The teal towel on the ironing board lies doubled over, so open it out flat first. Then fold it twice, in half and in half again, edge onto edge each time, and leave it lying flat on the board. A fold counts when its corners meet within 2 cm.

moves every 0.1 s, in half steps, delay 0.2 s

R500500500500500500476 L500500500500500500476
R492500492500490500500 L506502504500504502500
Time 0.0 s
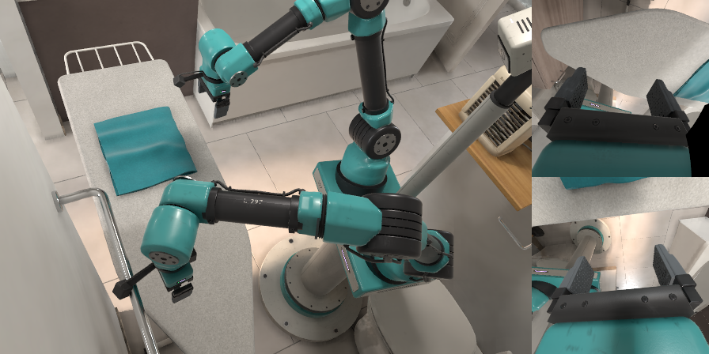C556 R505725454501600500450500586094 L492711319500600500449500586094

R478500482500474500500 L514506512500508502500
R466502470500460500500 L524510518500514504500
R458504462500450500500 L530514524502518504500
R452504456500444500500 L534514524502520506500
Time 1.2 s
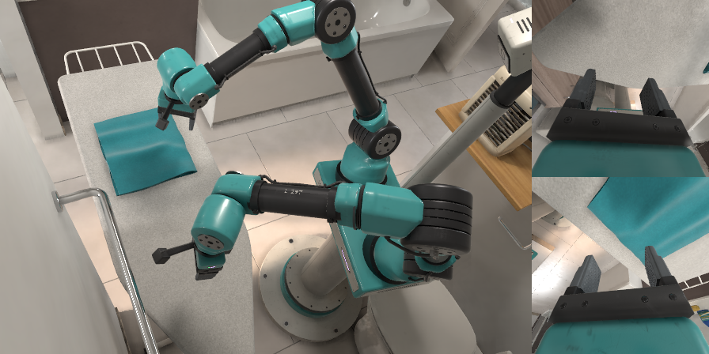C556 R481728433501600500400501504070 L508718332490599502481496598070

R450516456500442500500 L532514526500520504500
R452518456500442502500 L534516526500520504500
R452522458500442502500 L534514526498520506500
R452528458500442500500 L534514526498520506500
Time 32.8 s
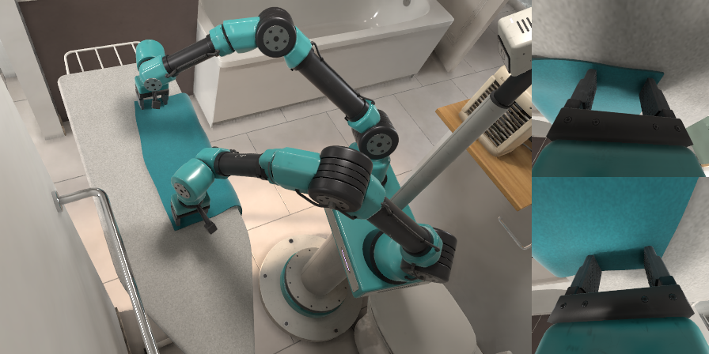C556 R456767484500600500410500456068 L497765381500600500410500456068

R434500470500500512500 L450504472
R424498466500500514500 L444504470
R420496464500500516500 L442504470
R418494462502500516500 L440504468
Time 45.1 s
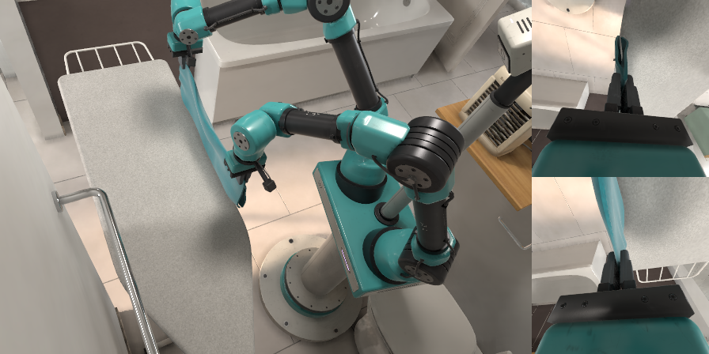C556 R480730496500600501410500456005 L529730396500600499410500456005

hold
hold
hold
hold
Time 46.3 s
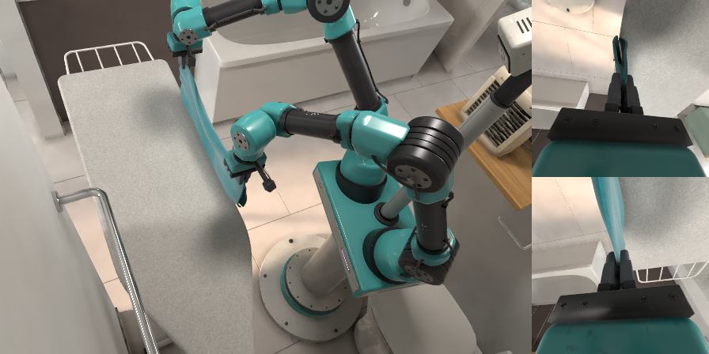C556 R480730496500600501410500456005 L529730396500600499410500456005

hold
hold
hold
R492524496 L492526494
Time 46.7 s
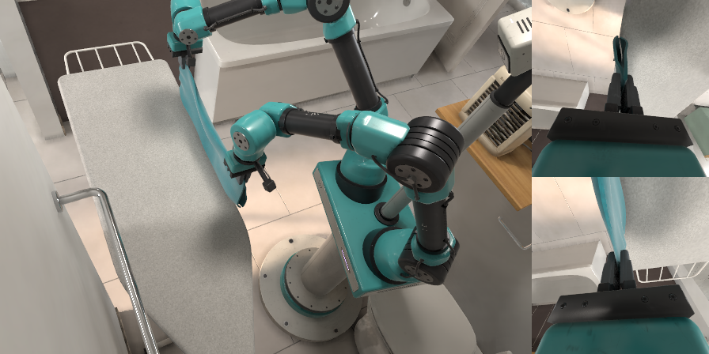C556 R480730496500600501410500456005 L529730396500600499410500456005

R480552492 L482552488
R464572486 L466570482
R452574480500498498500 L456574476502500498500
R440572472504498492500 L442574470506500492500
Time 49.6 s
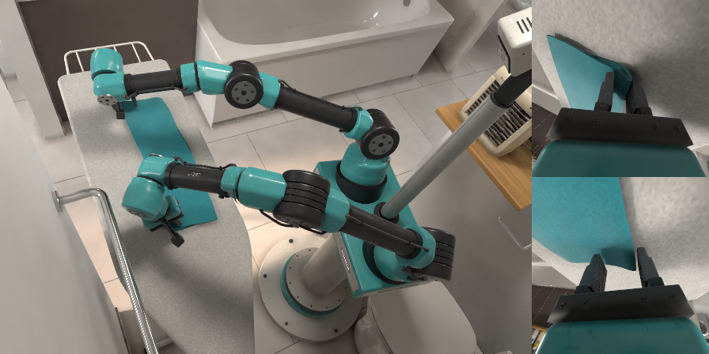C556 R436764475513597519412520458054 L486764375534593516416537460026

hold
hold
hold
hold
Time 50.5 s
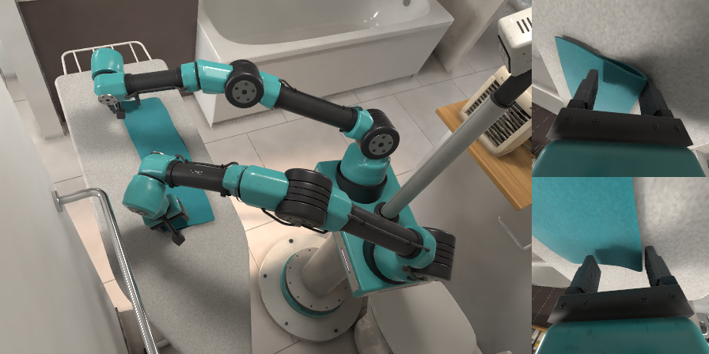C556 R436764475513597519412520458070 L487762375533593516416537460064

R502448500486500504500 L498452500488500522500
R512450504484500500500 L506450504488500526500
R520460508484500498500 L514452508488500528500
R528472516488500502500 L524460516488500522500
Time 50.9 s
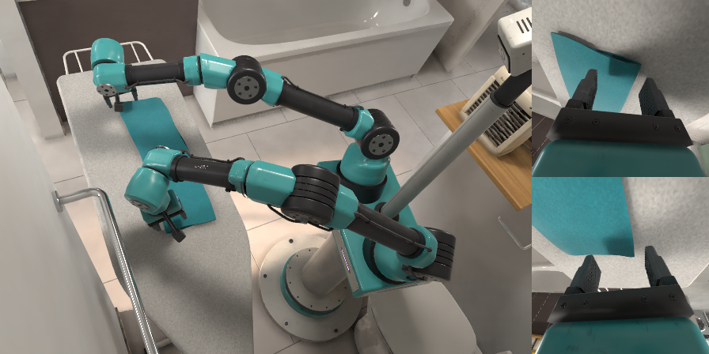C556 R435755474508599512411512457070 L484756374523597510413525458066

R536484524492500506500 L534472524492500516500
R540490528494500510500 L540480528494500512500
R542494530494500510500 L542482530494500510500
R542496532496500508500 L542486530496500508500
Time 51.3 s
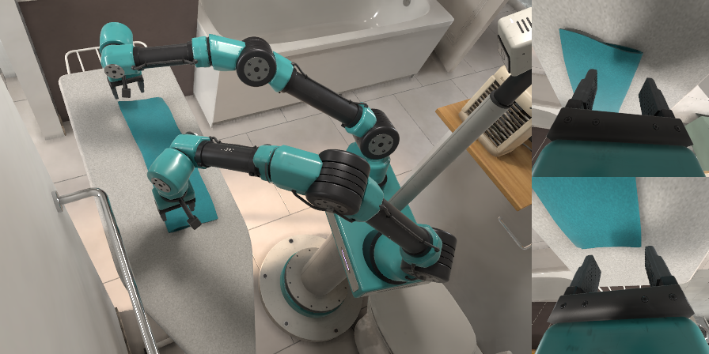C556 R440749478506600504411507456070 L489748377506600503410507456066

R530498520496500506500 L530492520
R514498508498500502500 L512496508
L500500502500500500500
hold
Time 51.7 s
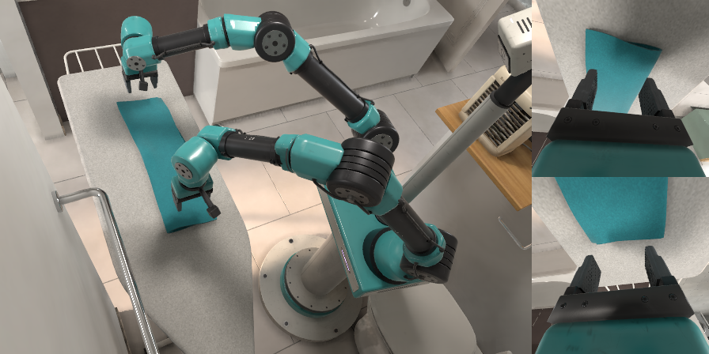C556 R449748483499600500410500456070 L498745383500600500410500456066

hold
hold
R498500498500518500500 L522492480500506500500
R498500496498536498500 L546484460500512500500
R500500494496548498500 L566478444500516500500
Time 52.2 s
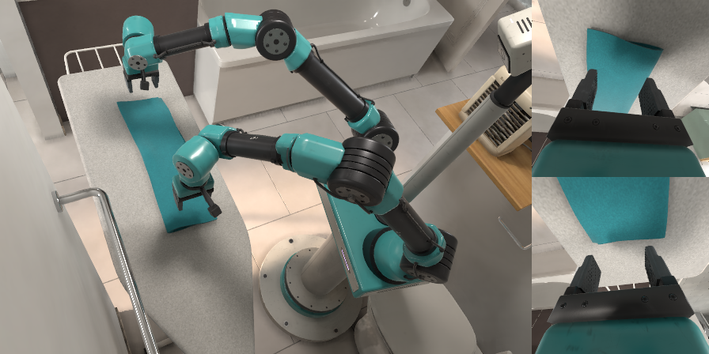C556 R449748483500600500410500456070 L498745383500600500410500456066

R498502496496554498500 L574478436500518500500
R498498494498558498500 L578474430500520500500
R498502494498560496500 L580474430500520500500
R498502494496558496500 L580474432500520498500
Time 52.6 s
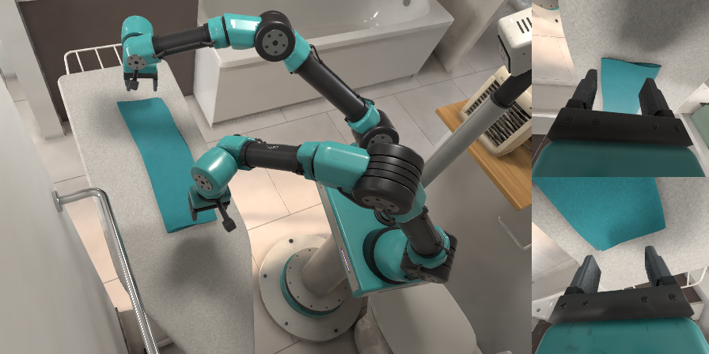C556 R449748483501600498401501488070 L511741372500600500406499467066

R500504494496560496500 L580474430500520498500
R500504494498560496500 L580474430500520498500
R498506494498560494500 L580474432500520500500
R498508494498558494500 L580476432500520500500
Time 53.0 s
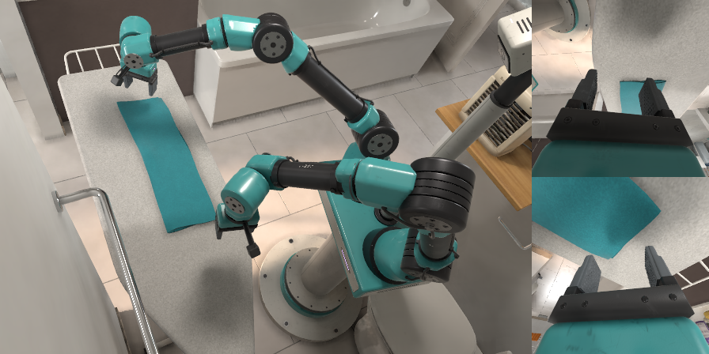C556 R448748481502600495406504533070 L528735357500600500402500482066

R498510496498558494500 L580476432498520498500
R498514494498560494500 L580474430498520498500
R498526494498556494500 L574474434500518500500
R500552496498540496500 L554482452500512500500
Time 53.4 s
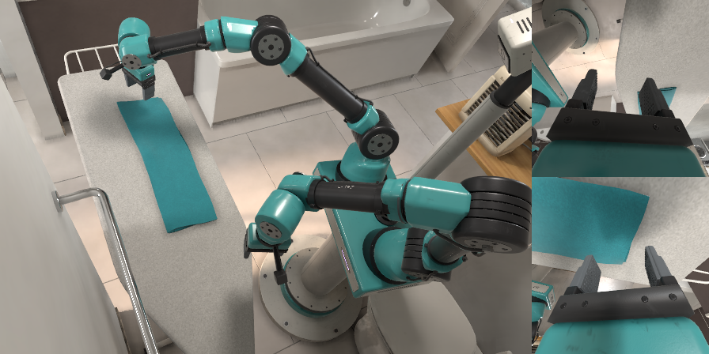C556 R448750480504600493429508570070 L546730342499600500400499497066

R500578500500522498500 L530492474500506498500
R498568500 L510496490
R498544498500502500500
R500522500
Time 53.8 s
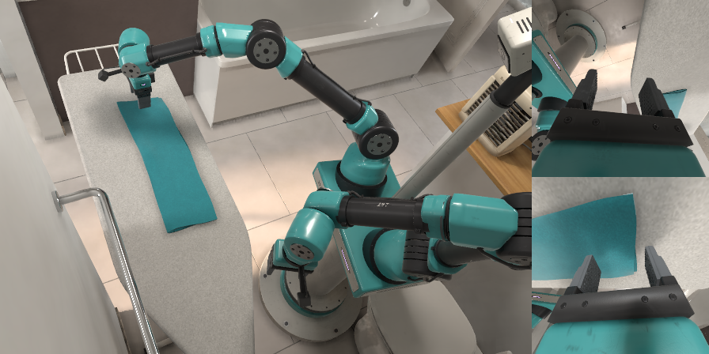C556 R448761479505599491455510589070 L558726331499600500400499507066

hold
hold
hold
hold
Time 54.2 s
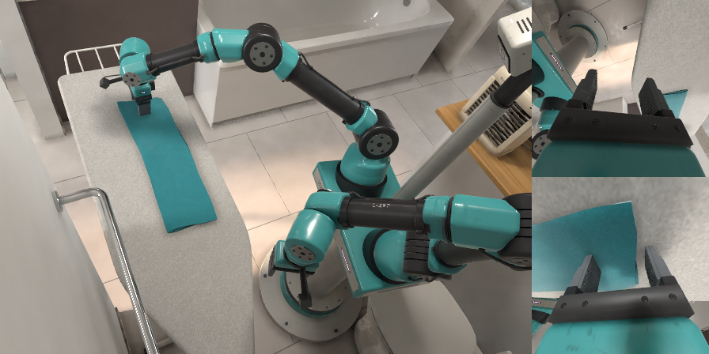C556 R448767479505599491456510589070 L558726331500600500400500507066

R500502500
hold
hold
R500502500
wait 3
R500504500
hold
hold
R506502492496500498480
R508502484494500496500
R506504486
hold
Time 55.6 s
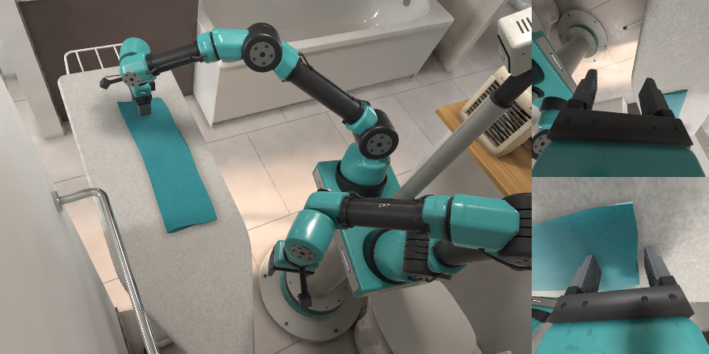C556 R448767478506599489456512589064 L558726331500600500400500507066

hold
hold
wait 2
R504502490492500498490
R508502482486500494490
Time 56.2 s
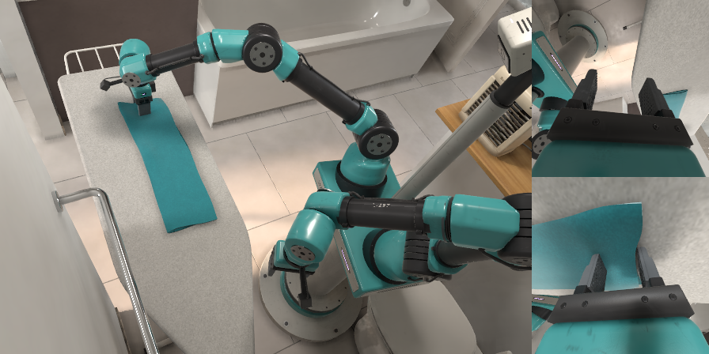C556 R449767477507599488456514589050 L558726331500600500400500507066

R508504486490500494490
R504504494496500498490
hold
R500504498498500500497
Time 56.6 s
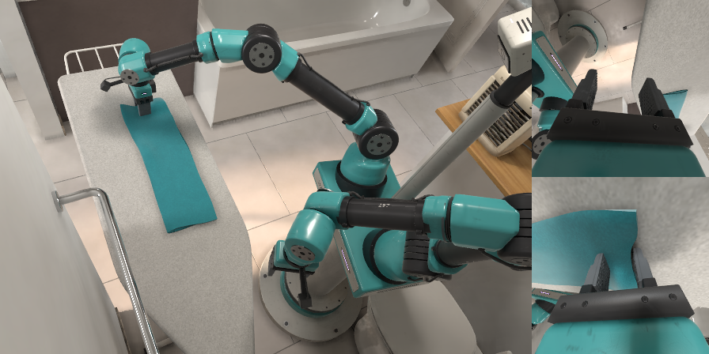C556 R450767475510598482456520588035 L558726331500600500400500507066

hold
R500504500500500500500
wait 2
R506504492490500494490
R508502486482500490490
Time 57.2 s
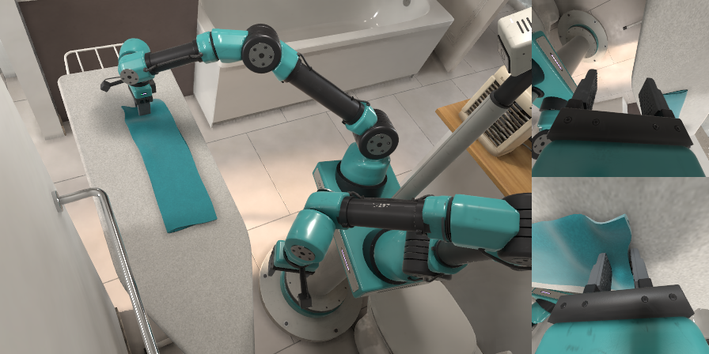C556 R450767475509598481456521587032 L558726331500600500400500507066

R506502490486500494490
R502502494494500498490
R500504496498500500491
R500504498500500500493
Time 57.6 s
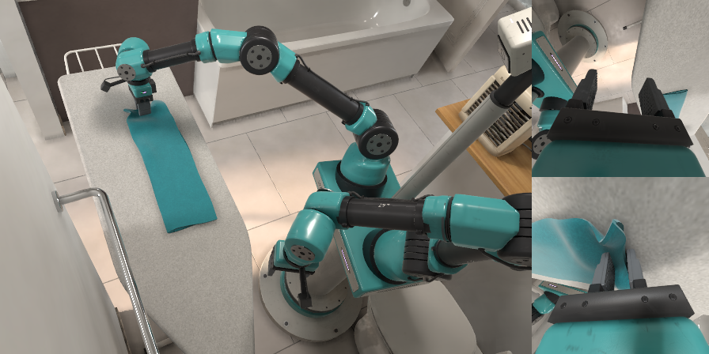C556 R451767473513595473457530585019 L558726331500600500400500507066

R500502500500500500494
hold
R500504502
hold
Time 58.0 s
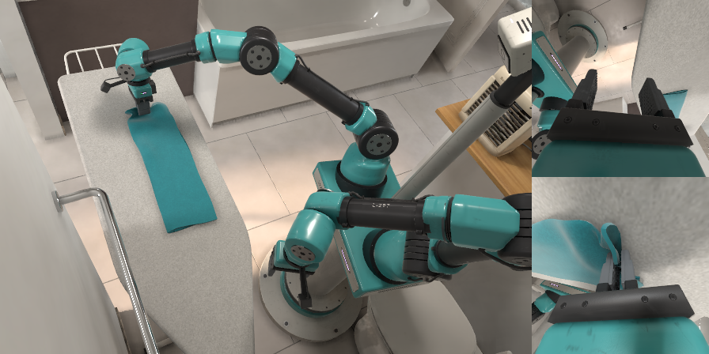C556 R451767472514595472457531585007 L558726331500600500400500507066

hold
R504484496502500500500
R508460488504500502500
R512440474508500504500
R518432464510500504500
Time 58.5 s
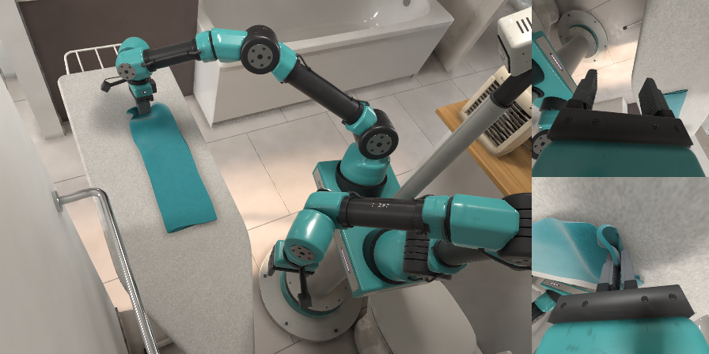C556 R452764472514595473457530585007 L558726331500600500400500507066

R524434454512500506500
R526442450514500506500
R524458452514500506500
R520472458512500506500
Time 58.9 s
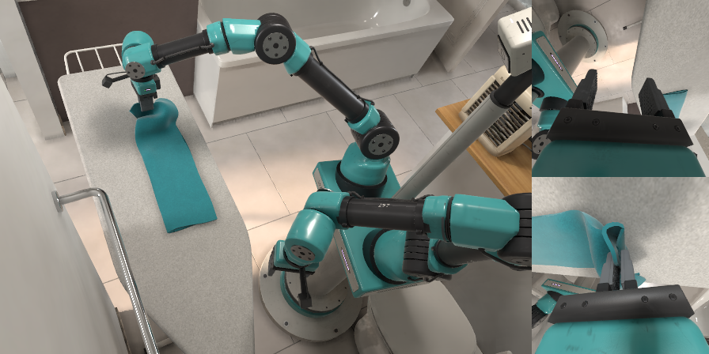C556 R456751463510598481456522587007 L558726331500600500400500507066

R512486476
R504496492502500500500
hold
hold
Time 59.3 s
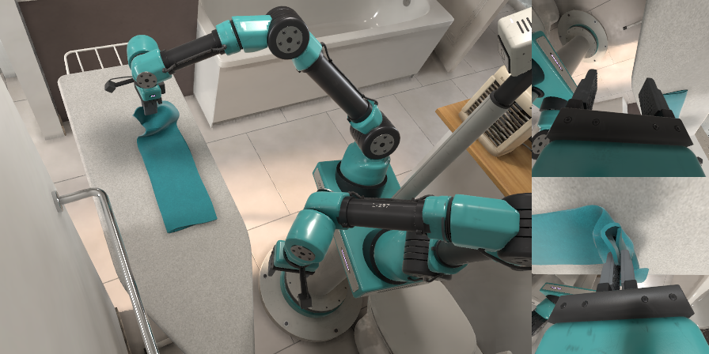C556 R459745456506599487455514588007 L558726331500600500400500507066

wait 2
R512490478506500504500
R524480452512502506500
R536480428518500510500
R540492416524500512500
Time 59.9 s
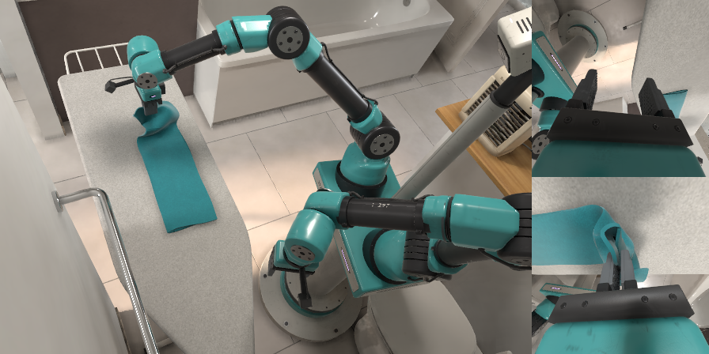C556 R460745455506599489455512589007 L558726331500600500400500507066

R544500408528500514500
R546506410530500514500
R546510412530500514500
R546516412528500514500
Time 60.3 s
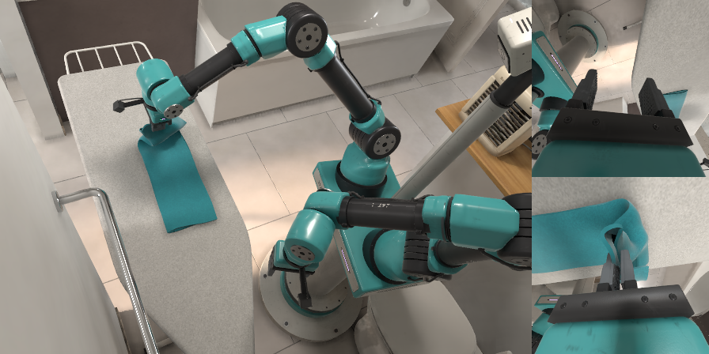C556 R468742437497600506455493589007 L558726331500600500400500507066

R548524414524500512500
R550530416522500510500
R550536418520500510500
R548540420516500508500
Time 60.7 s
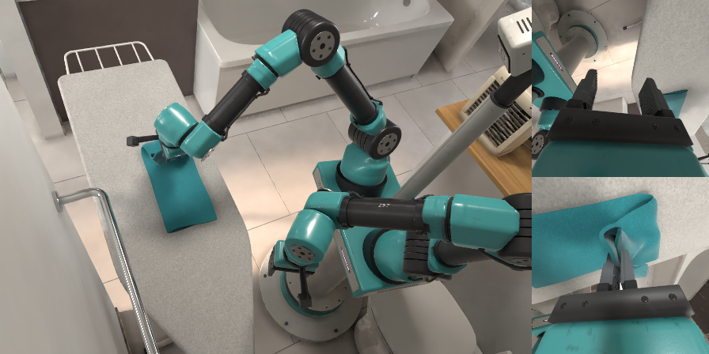C556 R479746418487595527457470585006 L558726331500600500400500507066

R546544418512500506500
R544544418510500506500
R536538428508500504500
R528530444
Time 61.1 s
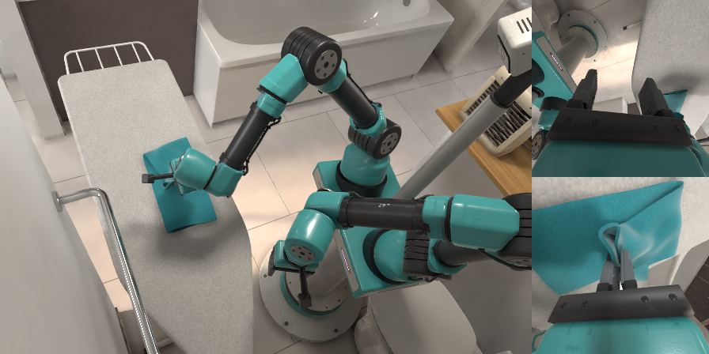C556 R489754400481590539459457580006 L558726331500600500400500507066

R516518468
hold
hold
hold
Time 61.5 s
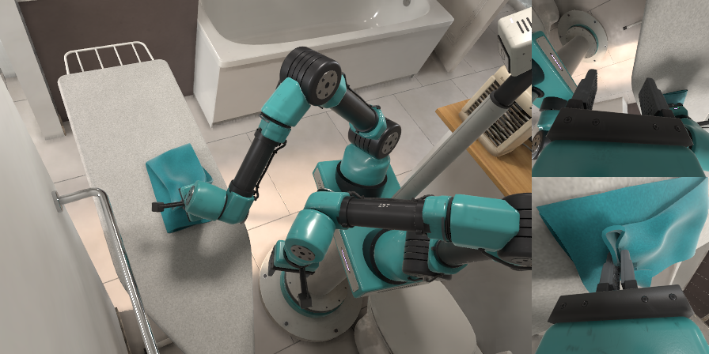C556 R495761388479588542460453579007 L558726331500600500400500507066

R500500500500500500540
R500500500500500500540
R500500500500500500540
R500500500500500500540
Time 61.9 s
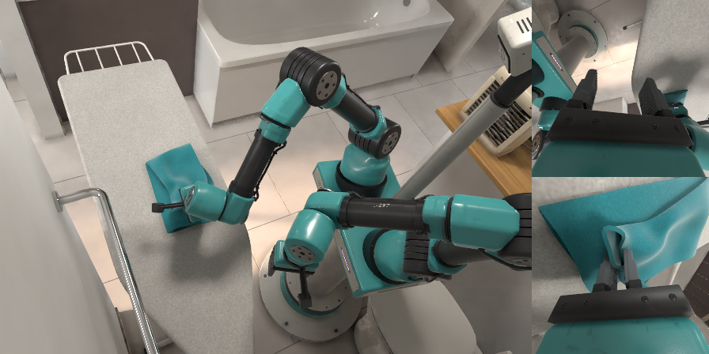C556 R495761388479588542460453579019 L558726331500600500400500507066

R500500500500500500533
hold
hold
hold
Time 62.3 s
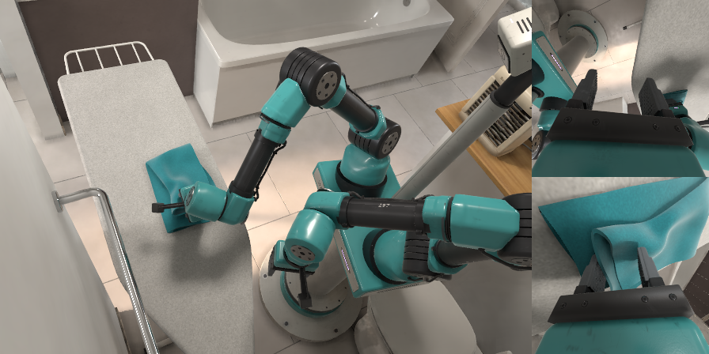C556 R495761388479588542460453579055 L558726331500600500400500507066

hold
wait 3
R502490492496500498500
R508470480492500496500
R514454468486500492500
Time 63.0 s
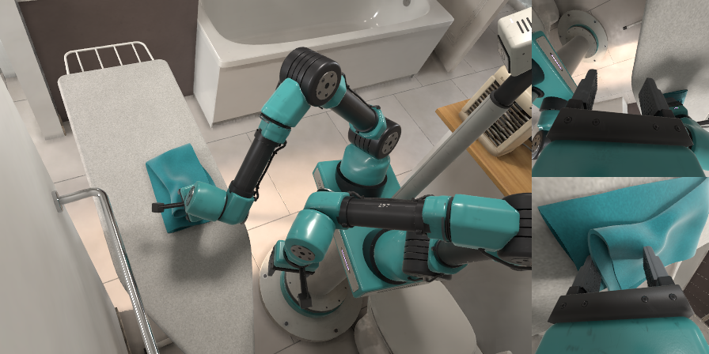C556 R495760388479588542460453579065 L558726331500600500400500507066

R518448462478500488500
R522450466472500486500
R526452480470500486500
R536456496470500486500
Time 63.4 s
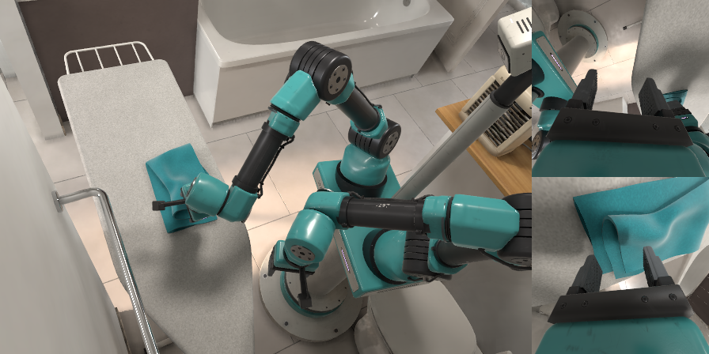C556 R499751381485594530457467584065 L558726331500600500400500507066

R554460510472500486500
R562468516476500486500
R560476518480500488500
R542486514486500492500
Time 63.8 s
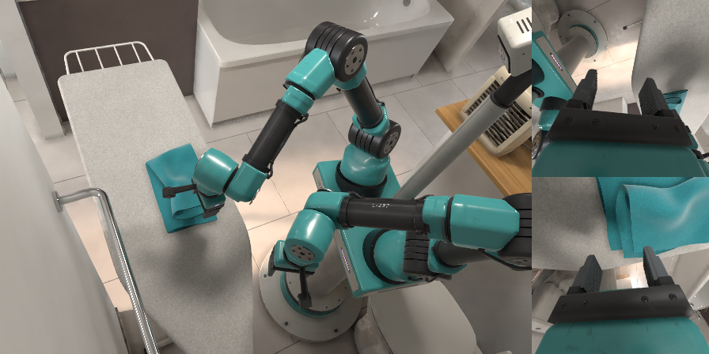C556 R508742381495600509455490589065 L558726331500600500400500507066

R520494506
hold
hold
hold
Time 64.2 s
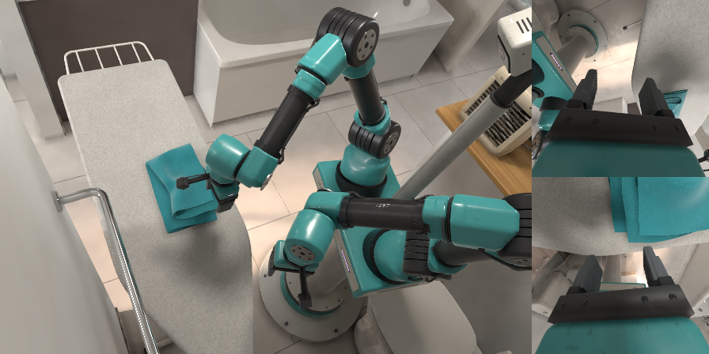C556 R516739383500600500455500589065 L558726331500600500400500507066

R496500502500486500490
R494500502500470500500
R492500500500458500500
R490502500500450500500
R490504502500446500500
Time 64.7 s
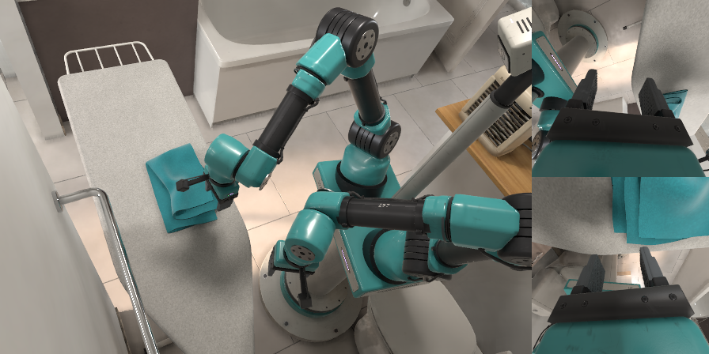C556 R515739383500600500445500584055 L558726331500600500400500507066

R490504502500446500500
R488504500502446500500
R488504500502446498500
R490506502500446498500
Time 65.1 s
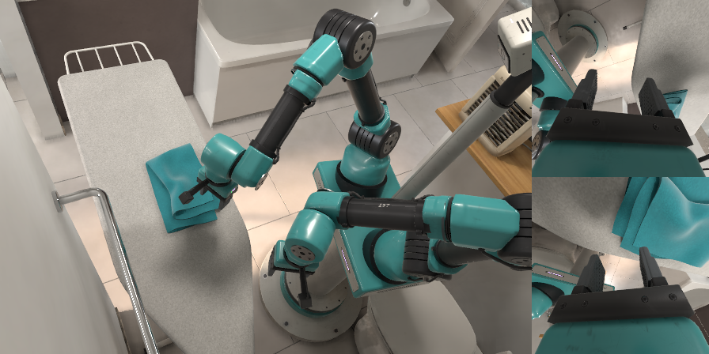C556 R513740383500600500417500556055 L558726331500600500400500507066

R490508502500446500500
R490510500500446500500
R490514500500446500500
R488518502500446500500
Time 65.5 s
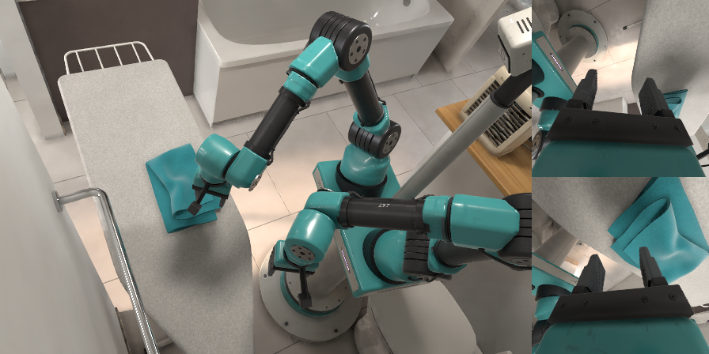C556 R510741384501600501402501518055 L558726331500600500400500507066

R488524500500446500500
R490540500500448500500
R492558500500454500500
R494572502500472500500
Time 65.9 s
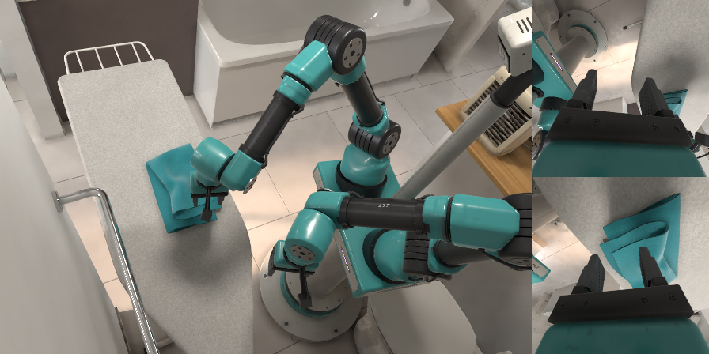C556 R508745384501600501403502477055 L558726331500600500400500507066

R498576500500490500500
R500562500
R500540500
R500518500
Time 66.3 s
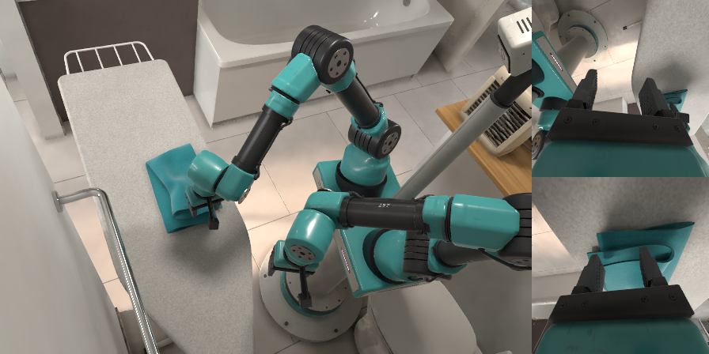C556 R507760384502600501410502456055 L558726331500600500400500507066

hold
hold
hold
hold
hold
